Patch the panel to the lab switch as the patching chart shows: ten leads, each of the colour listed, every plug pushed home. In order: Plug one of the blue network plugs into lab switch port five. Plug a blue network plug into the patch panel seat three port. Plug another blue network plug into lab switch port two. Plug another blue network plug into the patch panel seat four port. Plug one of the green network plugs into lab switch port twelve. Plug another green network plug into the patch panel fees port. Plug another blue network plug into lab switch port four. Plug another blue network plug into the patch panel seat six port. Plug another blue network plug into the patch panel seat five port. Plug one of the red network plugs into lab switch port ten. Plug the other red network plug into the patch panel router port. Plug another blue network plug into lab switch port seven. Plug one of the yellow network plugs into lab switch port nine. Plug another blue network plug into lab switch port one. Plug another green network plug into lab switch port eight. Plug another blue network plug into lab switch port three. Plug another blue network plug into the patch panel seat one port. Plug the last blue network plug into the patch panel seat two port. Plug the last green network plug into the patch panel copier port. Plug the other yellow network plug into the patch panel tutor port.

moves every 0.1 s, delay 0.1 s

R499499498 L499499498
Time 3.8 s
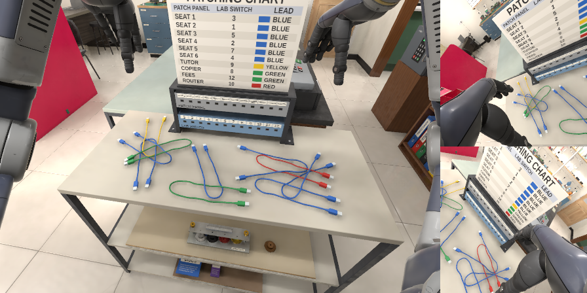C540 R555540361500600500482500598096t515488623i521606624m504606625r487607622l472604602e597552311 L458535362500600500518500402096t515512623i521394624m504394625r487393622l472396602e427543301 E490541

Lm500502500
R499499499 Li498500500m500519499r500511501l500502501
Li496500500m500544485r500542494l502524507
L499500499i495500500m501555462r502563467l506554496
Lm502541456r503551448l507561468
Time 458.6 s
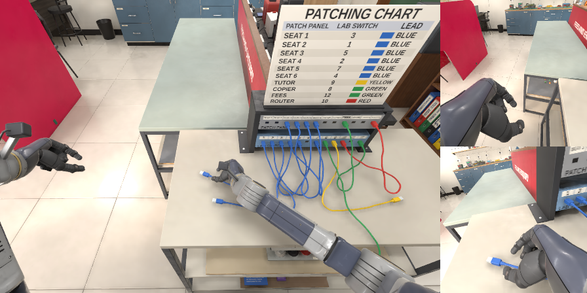C546 R500657364435571528539500592015t515526624i515568625m506544575r490540566l479539560e582622274 L410606337545585528554500416015t515474624i515432626m506457574r490460566l479461560e414624252 E500547

hold
R496502501
R491504504t500501500i500501500
R486507507499500500500i500500501
R483509509i500501500
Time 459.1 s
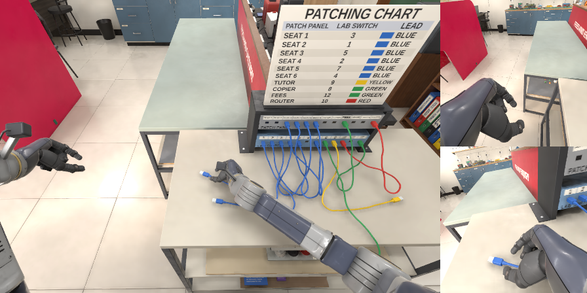C546 R497658365435571528540500592015t515526624i515568625m506544575r490540566l479539560e580622276 L410606337545585528554500416015t515474624i515432626m506457574r490460566l479461560e414624253 E500547

R485511507t501506499i501495499m500500499r500500499
R491512504t500503500i500496500m500500499r499500500
R496510501t500504500m501500500r499500500e494499504
R498507500t500503501i500497501m500500501r500500501e497499503
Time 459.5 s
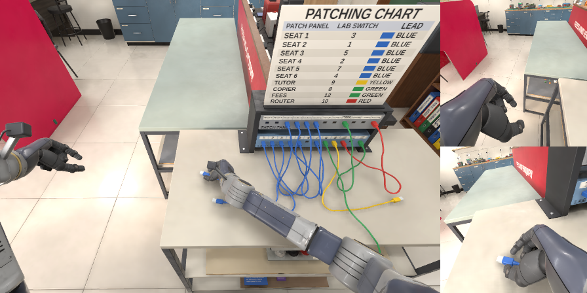C546 R491663369435571527540501592009t515530624i516565625m506543574r490540566l479539559e575621280 L410606337545585528554500416015t515474624i515432626m506457574r490460566l479461560e414624252 E500547

R500505499t499503500i500496500e498500501
Rt499504500i500495500e498501500
Rt498506500i500494500
Ri500494500
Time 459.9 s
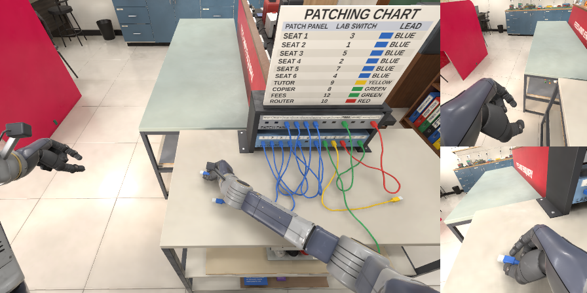C546 R491664370435570528540500592005t517532625i516562626m506543575r490540567l479539560e574621282 L410606337545585529554500416015t515474624i515432626m506457574r490460566l479461560e414624253 E500547

Rt499502499i500497499
Rt500512495i502487495m500500498r500500498l500500499
R499504497t501522491i504477490m500500497r500500497l500500497
R499501497t502529487i505472486m500500497r500500497l501500497
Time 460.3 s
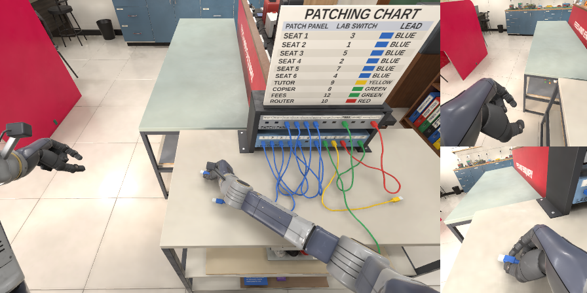C546 R491664370435570528540500592002t517534625i516559626m506544574r490540566l479539559e574621281 L410606337545585528554500416015t515474624i515432626m506457574r490460566l479461560e414624253 E500547

R499497498t501527488m500500497r500500497
R499492499i503472486m500500497r500500497l501501498
R500488499t501520492i503479491m500500497r500500497l500500498
R502488499t501512496i502487495m500500497r500500497l500500498
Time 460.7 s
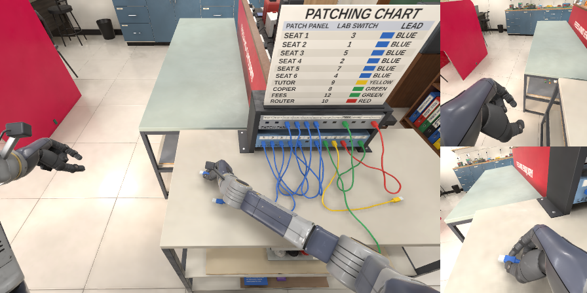C546 R490663369435571527540501592000t516536624i516558625m506544570r490540562l479539556e574621281 L410606337545585528554500416015t515474624i515432626m506457574r490460566l479461560e414624252 E500547

R502492499m500500497r500500497l500500498
Rm500500497l500501498
Rm500500497r500501497l500501498
hold
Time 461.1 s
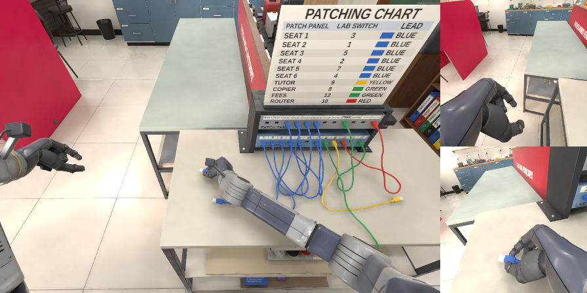C546 R490660369435571528540501592001t516535624i516559625m506544566r490540559l479540553e575621282 L410606337545585528554500416015t515474624i515432626m506457574r490460566l479461560e414624252 E500547

R501499499500501500500i502487496m500501497l500501498
R504494499500503500500r500501499e501499502
R507489500500506500500e501499501
R515482501500510500500e500501498
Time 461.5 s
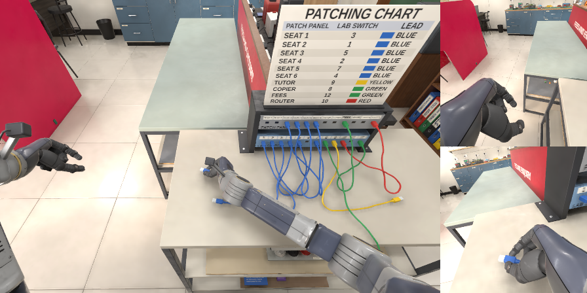C546 R491658369436571530543501590002t516535624i516559626m506545563r490541556l478541551e575620282 L410606337545585528554500416015t515474624i515432626m506457574r490460566l479461560e414624252 E500547

R522477501500514499500t502512496r499502499e500502497
R529475503499517499500t502514495i503485494e500501498
R532475504499518499500t502517494i503482493e499500501
R532475505499519499500t502519493i503480492e498498504
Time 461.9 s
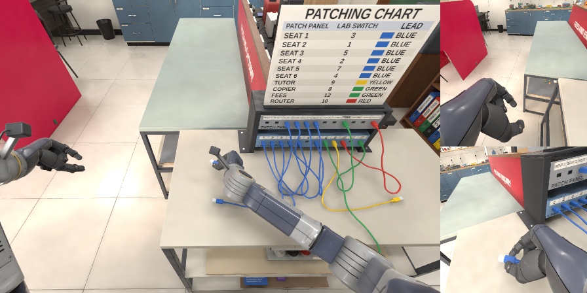C546 R502648371445572542561501579001t516535624i516559625m506545563r490543556l478541551e575621281 L410606337545585528554500416015t515474624i515432626m506457574r490460566l479461560e414624252 E500547

R531475505499519499500t503522491i504478490e497496508
R530475505499519499500t503525490i505475489e497494511
R531476506499519499500t503528488i505473487e496493513
R531475506499519499500e496492514
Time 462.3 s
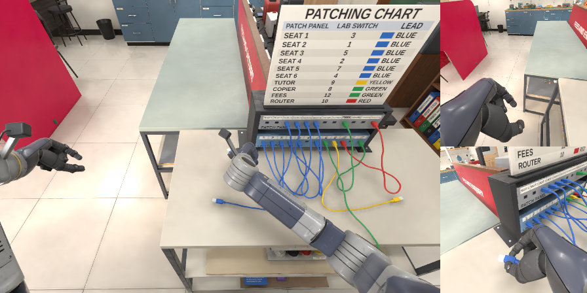C546 R516638374460573555581501558001t516536624i516558625m506545563r490543556l478541551e574620283 L410606337545585528554500416015t515474624i515432626m506457574r490460566l479461560e414624252 E500547

R531475506499519500500e496490515
R530475505499518500500e496489516
R531475505499518499500t503524490i504476489e496488517
R531475504499519499500t502516494i502483493l500501500e496486518
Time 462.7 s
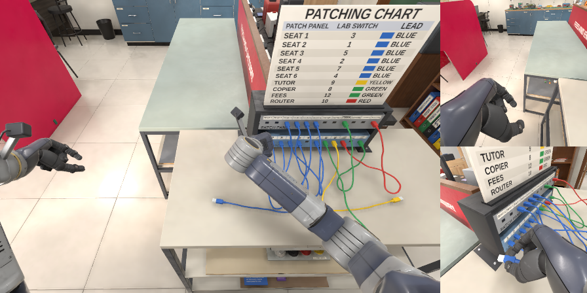C546 R530627377476574563594502534001t516536624i517558625m506545563r490543556l478541551e573616289 L410606337545585528554500416015t515474624i515432626m506457574r490460566l479461560e414624252 E500547

R530477505499519500500t502512496i502487495
R526484508499516500500t502514495i502486495
R520493512499514500500t501512496i502487496
R513503516499511500500t501512496
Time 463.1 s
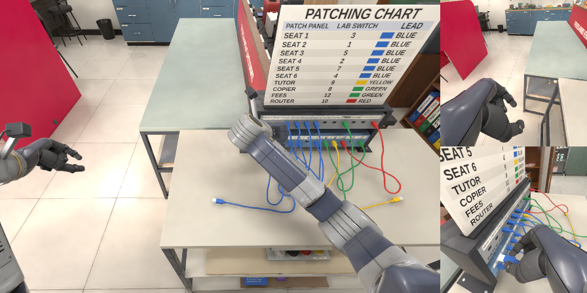C546 R542619381493575565600502508001t517535624i516559625m506545563r490543556l478542551e571610296 L410606337545585528554500416015t515474624i515432626m506457574r490460566l479461560e414624252 E500547

R507509518499507499500
R503509515500504500500i502486495
R500506510t501515495i503483493
Rt501513496i503485494
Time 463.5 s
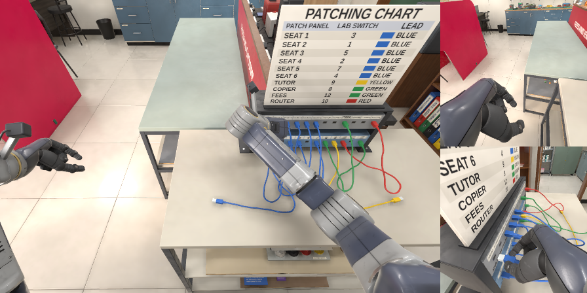C546 R545622388500576565600502498001t517535624i516559626m506545563r490543556l478542551e567607300 L410606337545585528554500416015t515474624i515432626m506457574r490460566l479461560e414624252 E500547

Rt501512496i502487495
R501499499
hold
hold
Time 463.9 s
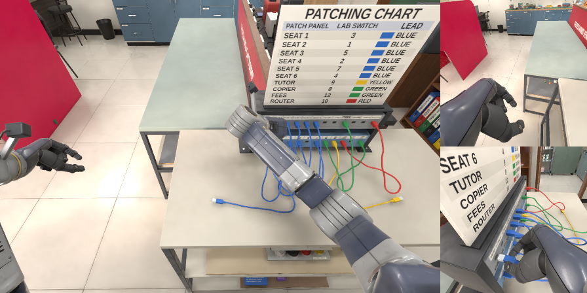C546 R545623389500576565600502498002t517535624i516559625m506545563r490543556l478542551e566606301 L410606337545585528554500416015t515474624i515432626m506457574r490460566l479461560e414624252 E500547

hold
hold
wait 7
R501499500500499498500
R501499501500498496500
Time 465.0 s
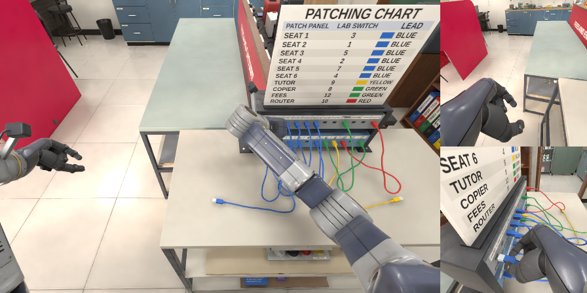C546 R545623389500576565600502498002t517535624i516559625m506545563r490543556l478542551e566606301 L410606337545585528554500416015t515474624i515432626m506457574r490460566l479461560e414624252 E500547

R501499502
R500499503
R500499502
hold
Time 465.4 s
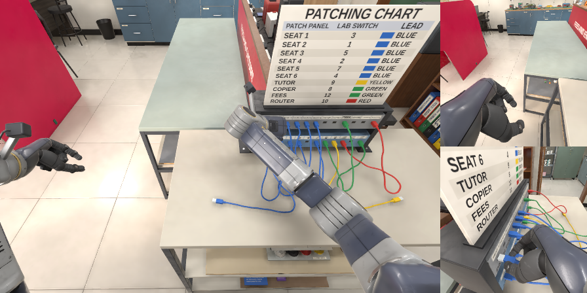C546 R545623390502576565600498500002t517535624i516559625m506545563r490543556l478542551e566606301 L410606337545585528554500416015t515474624i515432626m506457574r490460566l479461560e414624252 E500547

hold
hold
R501500500501499500500
R501500502502499499500
R500499502501501499500
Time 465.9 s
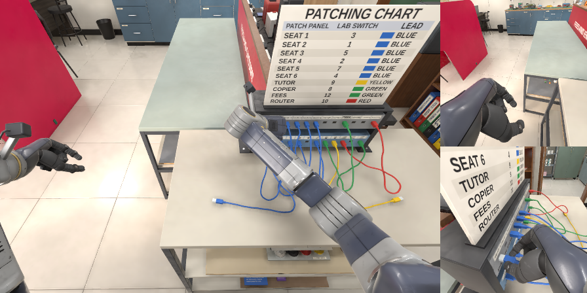C546 R544623391501575566600498501002t517535624i516559625m506545563r490543556l478542551e566606301 L410606337545585528554500416015t515474624i515432626m506457574r490460566l479461560e414624252 E500547

R499499502501503500500
Rt501516494i503484494
R500500501t502519493i504482493
Rt502521492i504479491
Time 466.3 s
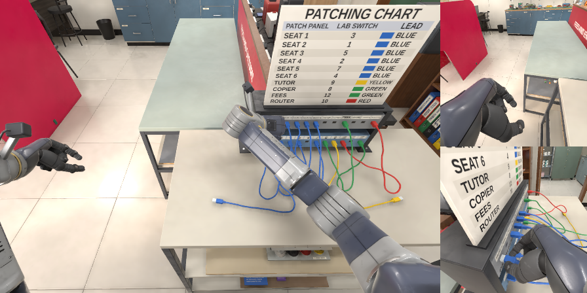C546 R544623392504575566600497498001t516535624i516559625m506545563r490543556l478542551e565605302 L410606337545585528554500416015t515474624i515432626m506457574r490460566l479461560e414624252 E500547

Rt502523491i503476489
Rt503525489i502473487
R499499501500500500500t504531485i503468482
R498499503500503500500t505536481i506463478
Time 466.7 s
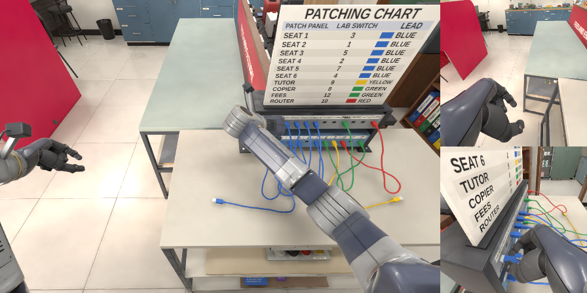C546 R544623392504575566600497498001t516536624i517559625m506545563r490543556l478542551e565605302 L410606337545585528554500416015t515474624i515432626m506457574r490460566l479461560e414624252 E500547

R498499505500506500500t506537480i508462478
R499499508i508462477
R500500510
R500500508501500501500
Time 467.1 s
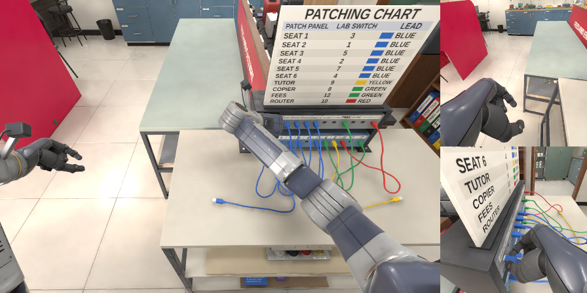C546 R544622394508575566600497492000t515537623i516559625m506545563r490543556l478542551e561602305 L410606337545585529554500416015t515474624i515432626m506457574r490460566l479461560e414624253 E500547

R501500504
R502500500500495500500e510502497
R504500495500492500500
R503500495500494500500
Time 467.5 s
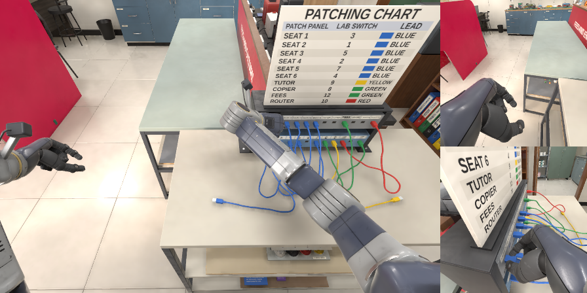C546 R544623394505575566600497496000t515537623i516559625m506545563r490543556l478542551e562602305 L410606337545585528554500416015t515474624i515432626m506457574r490460566l479461560e414624253 E500547

Rt506534482i508464479
Rt505527488i506471485m500501499r500501499
Rt503519493i504478491m500501498l500500499
Rt503520492i504477490m500500499
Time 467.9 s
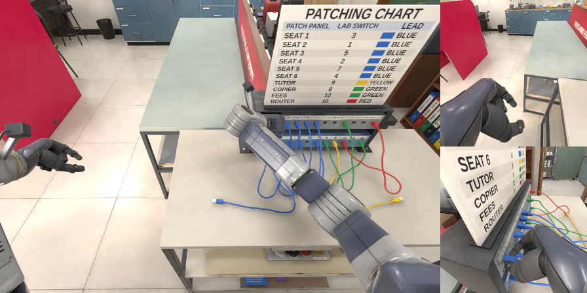C546 R544623393502575566600497500001t517536624i516559625m506545562r490544555l478542551e565604302 L410606337545585528554500416015t515474624i515432626m506457574r490460566l479461560e414624252 E500547

Rt503525489i505473488l501500500
Rt502521492i503478491m500500501l501500501
Rt500507498i500491497l500500501
R501498499t499499500i495501499m500501500l499500500
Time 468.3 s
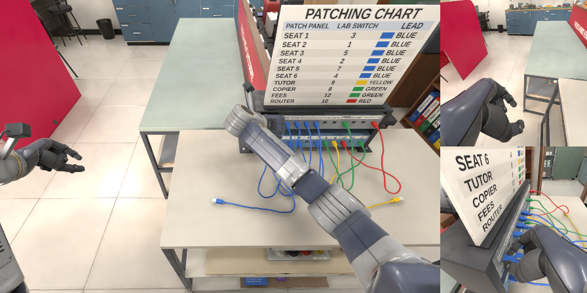C546 R545623393503575566600497499001t519536624i525558626m506545562r490544555l478542550e565604302 L410606337545585528554500416015t515474624i515432626m506457574r490460566l479461560e414624252 E500547

Rt498498500i490503500m500500499
Rt500497500i496503500
Rt500496500i498504500l501500500
Rt499495500i499505500m500500502r500499502l501500501
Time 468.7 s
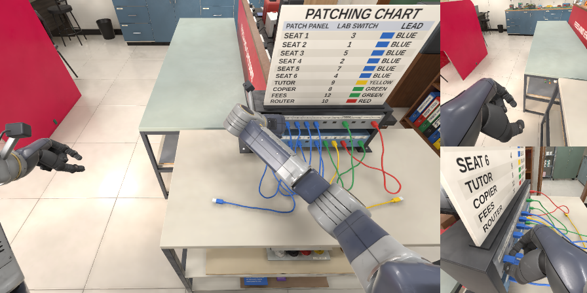C546 R545623393503575566600497499006t517532624i516562626m506546561r490544555l477542550e565604303 L410606337545585528554500416015t515474624i515432626m506457574r490460566l479461560e414624252 E500547

Ri500503500m500499506r500499505l501498503
Rt499498500m500499507r500497508l501498504
Rt499499500m500499509r500499504l501498506
Rm500499506r500497504l501499503
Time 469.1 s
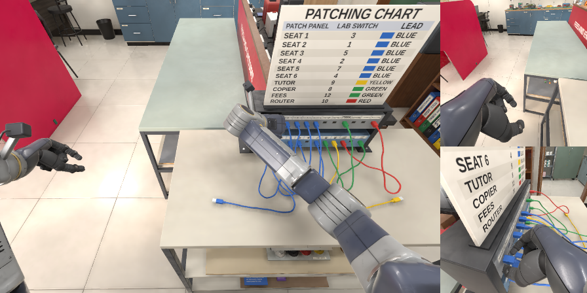C546 R545623393502575566600497499012t516528624i515566626m507544567r490541561l478540554e565604303 L410606337545585528554500416015t515474624i515432626m506457574r490460566l479461560e414624252 E500547

Rm500501503r500498503
R501498498m500500502r500499503l500500502
R501495496r500500502
R501491493
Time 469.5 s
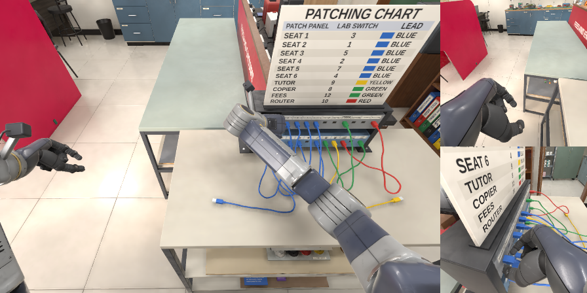C546 R545622393502575566600497499012t516528624i515566626m507544572r490540565l478540557e565604303 L410606337545585528554500416015t515474624i515432626m506457574r490460566l479461560e414624252 E500547

R501484487500498500500m500500502r500501501l501500501
R501477480500496500500t500499500i500501500
R499476476501492501500
R497480475501489501500t500498500i500502500l500499501
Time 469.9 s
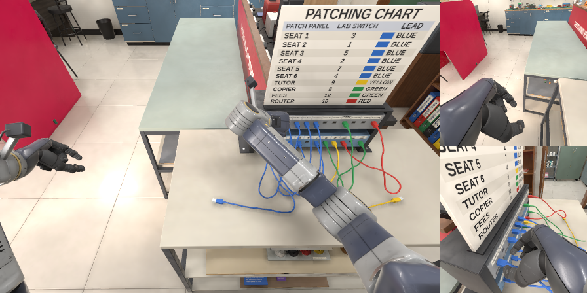C546 R544614386499575566600497504012t515527624i516566626m507544574r490540566l479540559e568605301 L410606337545585528554500416015t515474624i515432626m506457574r490460566l479461560e414624252 E500547

R494491476501486500500e518510486
R491503477501483500500
R489510476500482501500
R488512475500482501500
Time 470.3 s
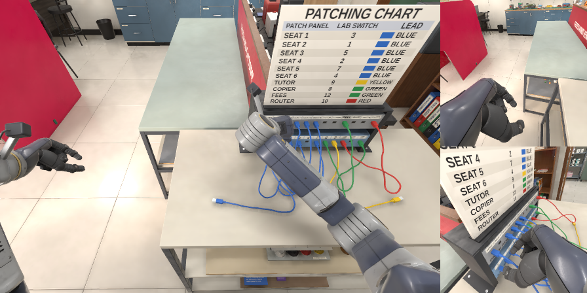C546 R540612376484574565596498527015t515526624i516568626m507544575r490540566l478539559e576610294 L410606337545585528554500416015t515474624i515432626m506457574r490460566l479461560e414624252 E500547

R487510476501482501500
R486508476501481501500
R485510477501481501500e511514470
R485512478501481501500
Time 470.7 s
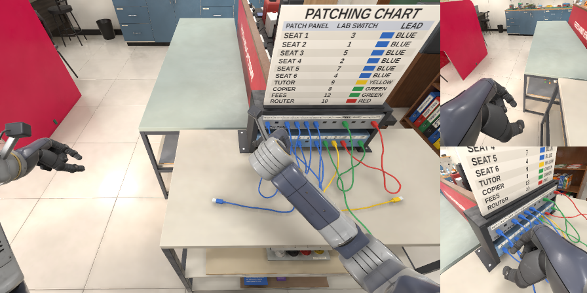C546 R534617365465573559585499553015t515526624i516568626m507544575r490540566l478539559e580619281 L410606337545585528554500416015t515474624i515432626m506457574r490460566l479461560e414624252 E500547

R486515479500481501500
R487518479500482501500
R488520479500482501500e502511461
R488521480500481501500e503508462
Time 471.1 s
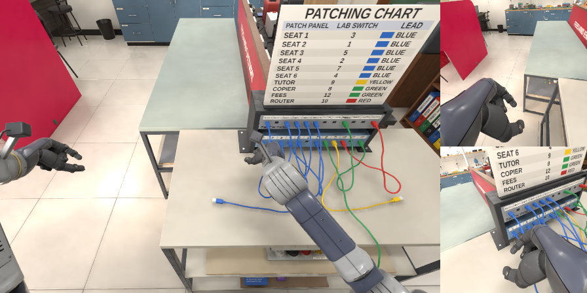C546 R527624356449572547567499574015t515526624i516568626m507544575r490540566l478539559e583625266 L410606337545585528554500416015t515474624i515432626m506457574r490460566l479461560e414624253 E500547

R488523480501481501500e504505465
R488523480501481501500e512499472
R488523481500482501500e522491483
R489523482499482501500e529486493
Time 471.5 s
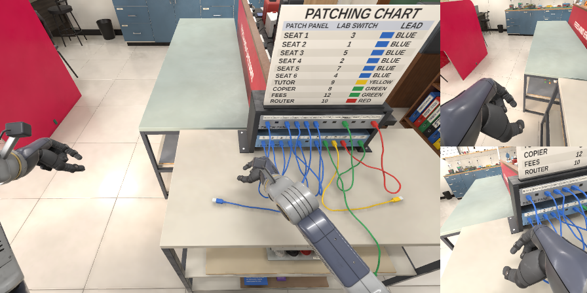C546 R520634347437571531543499590015t515526624i516568626m507544575r490540566l478539559e586627251 L410606337545585528554500416015t515474624i515432626m506457574r490460566l479461560e414624253 E500547

R490523483499483501500e529484499
R491523486500486501500e524485502
R493524491500490501500e514490503
R495524495500495500500e505496502
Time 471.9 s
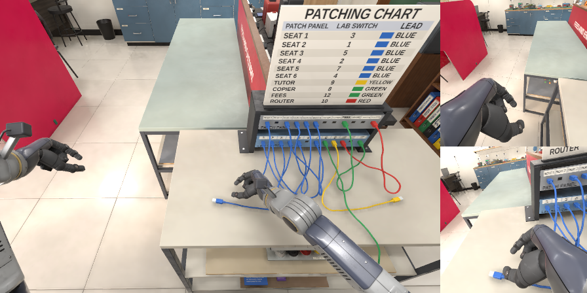C546 R515645340431570515521500598015t515526624i516568626m507544575r490540566l478539559e597621249 L410606337545585528554500416015t515474624i515432626m506457574r490460566l479461560e414624253 E500547

R496523497500498500500e499501500
R497522499e495504499
R498517500e495504499
R499510499e496502499
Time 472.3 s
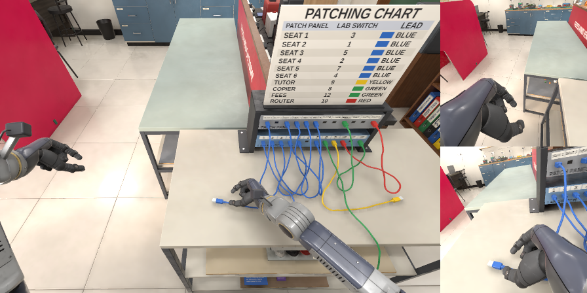C546 R513654340430570513518500598015t515526624i516568626m507544575r490541566l478539559e597621248 L410606337545585528554500416015t515474624i515432626m506457574r490460566l479461560e414624253 E500547

R500505498e498501499
R500501499e499500500
Re499500501
hold
